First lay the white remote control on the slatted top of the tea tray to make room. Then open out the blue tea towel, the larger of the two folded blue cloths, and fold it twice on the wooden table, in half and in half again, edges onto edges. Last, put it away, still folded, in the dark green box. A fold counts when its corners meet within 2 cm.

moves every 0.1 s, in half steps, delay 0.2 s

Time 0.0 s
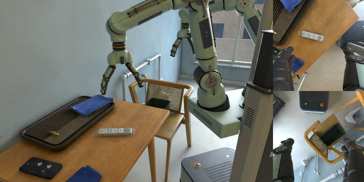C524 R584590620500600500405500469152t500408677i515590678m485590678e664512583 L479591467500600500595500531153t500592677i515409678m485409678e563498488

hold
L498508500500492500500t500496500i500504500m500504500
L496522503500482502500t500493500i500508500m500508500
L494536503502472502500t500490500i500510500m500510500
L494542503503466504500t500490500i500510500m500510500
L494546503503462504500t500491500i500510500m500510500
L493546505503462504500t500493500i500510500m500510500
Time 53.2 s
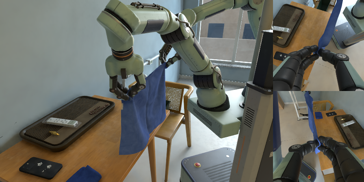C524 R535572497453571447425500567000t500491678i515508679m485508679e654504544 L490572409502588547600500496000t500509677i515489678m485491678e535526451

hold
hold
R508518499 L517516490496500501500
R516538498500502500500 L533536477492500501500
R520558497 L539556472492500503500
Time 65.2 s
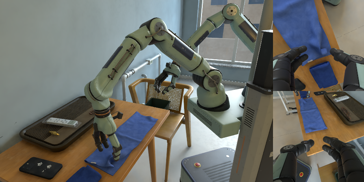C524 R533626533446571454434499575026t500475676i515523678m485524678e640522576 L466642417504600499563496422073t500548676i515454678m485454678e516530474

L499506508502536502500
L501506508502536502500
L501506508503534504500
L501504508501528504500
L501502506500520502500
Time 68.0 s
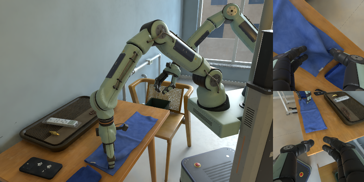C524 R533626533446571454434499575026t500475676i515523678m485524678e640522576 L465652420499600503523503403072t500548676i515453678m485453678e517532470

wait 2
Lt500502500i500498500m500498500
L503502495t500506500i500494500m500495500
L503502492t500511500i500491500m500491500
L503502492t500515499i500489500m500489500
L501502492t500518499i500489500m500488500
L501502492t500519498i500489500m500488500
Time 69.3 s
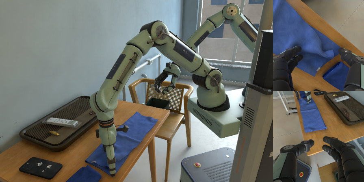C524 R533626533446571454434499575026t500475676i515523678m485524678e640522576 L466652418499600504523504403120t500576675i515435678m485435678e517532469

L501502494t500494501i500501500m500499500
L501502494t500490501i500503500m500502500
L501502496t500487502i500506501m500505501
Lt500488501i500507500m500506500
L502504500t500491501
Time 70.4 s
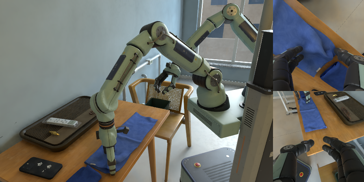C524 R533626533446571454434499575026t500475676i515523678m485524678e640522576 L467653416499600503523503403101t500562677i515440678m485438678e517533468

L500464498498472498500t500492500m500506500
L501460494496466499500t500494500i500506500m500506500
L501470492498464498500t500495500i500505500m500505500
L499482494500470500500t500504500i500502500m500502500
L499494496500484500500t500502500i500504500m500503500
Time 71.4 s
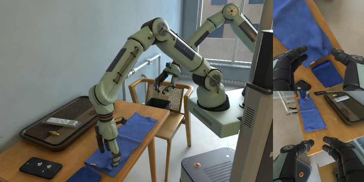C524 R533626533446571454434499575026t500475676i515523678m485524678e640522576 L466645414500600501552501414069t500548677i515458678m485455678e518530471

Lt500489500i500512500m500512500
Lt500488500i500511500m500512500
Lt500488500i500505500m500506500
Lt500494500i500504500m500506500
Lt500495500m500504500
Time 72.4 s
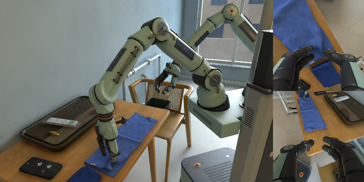C524 R533626533446571454434499575026t500475676i515523678m485524678e640522576 L467644414499600501557501418027t500525677i515476678m485476678e518530471

L502492486500462500500
L504494485500460500500
L502494486500460500500
L502494486500462500500
L502494486500462498500
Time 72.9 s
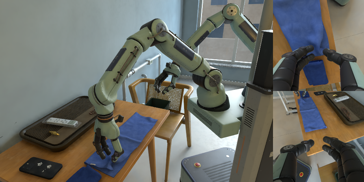C524 R533626533446571454434499575026t500475676i515523678m485524678e640522576 L467643410499600501579501439027t500525677i515476678m485476678e517531471

L502494486500462498500
L500494486500462500500
L502492486500462500500
L502494488500464500500
L501496490500470500500
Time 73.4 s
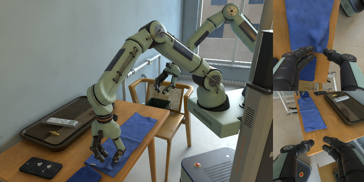C524 R533626533446571454434499575026t500475676i515523678m485524678e640522576 L467641407500600501595500470027t500525677i515476678m485476678e515533471

L501498492498482500500
hold
L500498500500498500500
hold
hold
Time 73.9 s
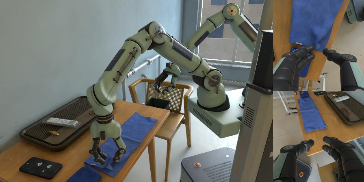C524 R533626533446571454434499575026t500475676i515523678m485524678e640522576 L467640405500600500599500488027t500525677i515476678m485476678e514534471

L504506516501512504500t500502500i500498500m500498500
L508514531501524508500
L508520541503530510500
L508522541503530510500
L507528533503524508500
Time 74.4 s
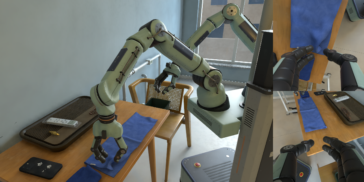C524 R533626533446571454434499575026t500475676i515523678m485524678e640522576 L468642409496600501597504477030t500527677i515475678m485475678e516532472

L505530523501516504500
L503534510500508502500
L501536504
L502522500
L500508502
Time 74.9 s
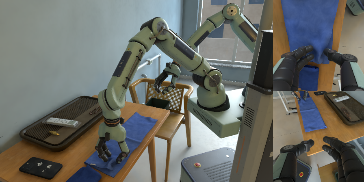C524 R533626533446571454434499575026t500475676i515523678m485524678e640522576 L469650415492600503592508462031t500527677i515475678m485474678e518530472

hold
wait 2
Lt500497500i500504500m500504500
Lt500495500i500505500m500506500
Li500505500
Lt500495500i500505500m500506500
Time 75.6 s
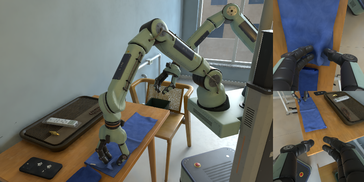C524 R533626533446571454434499575026t500475676i515523678m485524678e640522576 L469652415492600503592509463029t500527677i515475678m485475678e517531472

Lt500495500i500505500m500506500
Lt500495500i500505500m500506500
Lt500495500i500506500m500506499
Lt500495500i500506500m500506499
Lt500495500i500506500m500506500
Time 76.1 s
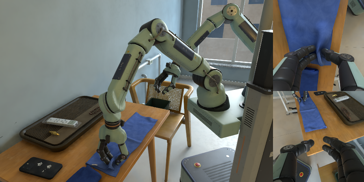C524 R533626533446571454434499575026t500475676i515523678m485524678e640522576 L469652415492600503592509463012t500518677i515483678m485484679e517531472

Lt500495500i500506500m500505500
Lt500495500i500506500m500505500
Lt500494499i500507499m500506499
Lt500494499i500507499m500507499
Lt500498499i500508499m500507499
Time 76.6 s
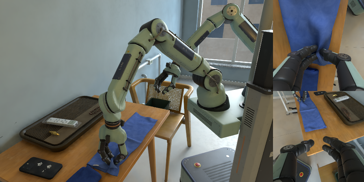C524 R533626533446571454434499575026t500475676i515523678m485524678e640522576 L469652415492600503592509463001t500513677i515490679m485490679e517531472

Lt500495498i500505498m500504498
Lt500491497i500508497m500507497
Lt500490496i500507496
Lm500507497
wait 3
L498484500497502494500
L496466501495502491500
L492456503494500489500
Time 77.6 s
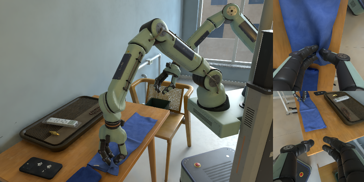C524 R533626533446571454434499575026t500475676i515523678m485524678e640522576 L469652415492600503592508463000t500512677i515492679m485492679e517531472

L494460503497500490500
L496476501497500492500
hold
hold
hold
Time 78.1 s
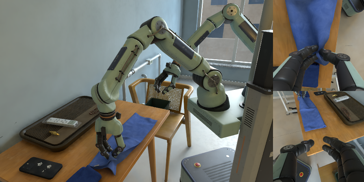C524 R533626533446571454434499575026t500475676i515523678m485524678e640522576 L468644415500600500592500462000t500512677i515492679m485492679e517529475

hold
L498500502497500490500
L495502505491502479500
L493504507486502470500
L493504505483504466500
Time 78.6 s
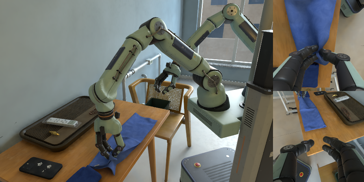C524 R533626533446571454434499575026t500475676i515523678m485524678e640522576 L468644416507600497592492461000t500512677i515492679m485492679e514532477

L493504505483504466500
L493504505483502466500
L493504505483502466500
L493506505485504468500
L491510507488502473500
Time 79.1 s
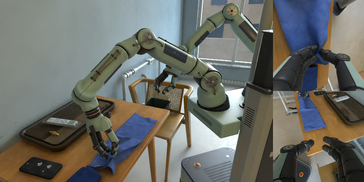C524 R533626533446571454434499576026t500475676i515523678m485524678e640522576 L467644417535592482584460463000t500512677i515493678m485492679e503545483

L487514510492502483500
L486520512
L484520512
L489514510
hold
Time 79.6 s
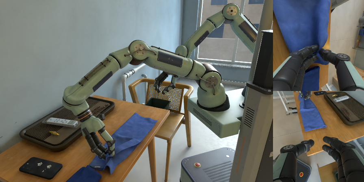C524 R533626533446571454434499575026t500475676i515523678m485524678e640522576 L464648419547585476577448464000t500512677i515493678m485492678e497557485

L500500500500500500500
hold
hold
hold
L513502494
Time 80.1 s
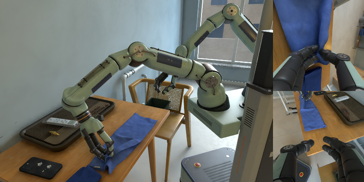C524 R533626533446571454434499575026t500475676i515523678m485524678e640522576 L463649419547585476577447464000t500512677i515493678m485492678e497557485

L524504487502500502500
L532504481503500504500
L532502481503500506500
L522502487508498513500
L513502492511498523500
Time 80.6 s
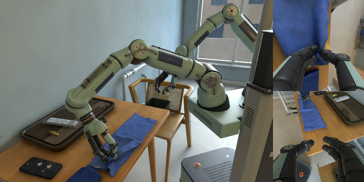C524 R533626533446571454434499575026t500475676i515523678m485524678e640522576 L468650417545586477578449464000t500512677i515493678m485492678e498555485

L509502495514498530500
L508502497517498534500
L508502497517498534500
L506502497517500534500
L506502497514500530500
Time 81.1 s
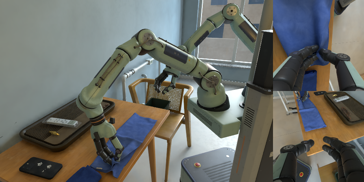C524 R533626533446571454434499575026t500475676i515523678m485524678e640522576 L470651415522597490588475460000t500512677i515493678m485492679e508540478

L506502497511498525500
L504502499506498515500
L500500500
hold
hold
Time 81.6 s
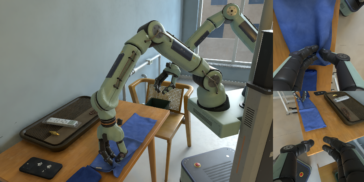C524 R533626533446571454434499575026t500475676i515523678m485524678e640522576 L471652415505600498591495460000t500512677i515493678m485492679e514533474

hold
Lt500493497i500504498m500504498
L498500502t500501499i500496499m500496499
L496500503t500510499i500487499m500487499
L496500503t500514500i500484500m500485500
L496500503t500512500m500487500
L497500505t500506500
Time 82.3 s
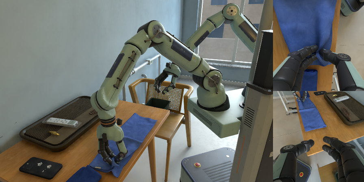C524 R533626533446571454434499575026t500475676i515523678m485524678e640522576 L470652415505600498591495460004t500514676i515489677m485488678e514533474

L495500505i500496500m500496500
L495500505i500497500
L496500503i500497500
L496500503m500499501
L496502503i500498501
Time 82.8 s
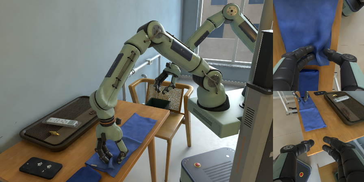C524 R533626533446571454434499575026t500475676i515523678m485524678e640522576 L469652416505600498591495460028t500526676i515476678m485476678e514533475

hold
Li500499501
hold
hold
L499480496
L499460490i500499500
